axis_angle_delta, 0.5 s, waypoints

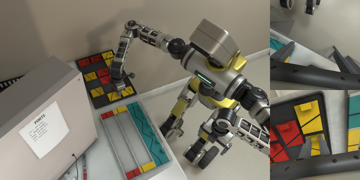R 346 -374 30, 1 0 -100, 33 94 0, 21. L 309 209 197, 0 0 -100, 0 100 0, 110. Base. Camera 872 309 1176, -42 -44 -80, -72 69 1

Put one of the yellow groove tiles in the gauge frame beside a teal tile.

right position: 1.3 2.9 3.0; rotation: -0.56 -0.83 0.02 0.4; gripper: 0.0
left position: 0.0 0.0 -0.1
base: 0.0 0.0 0.0
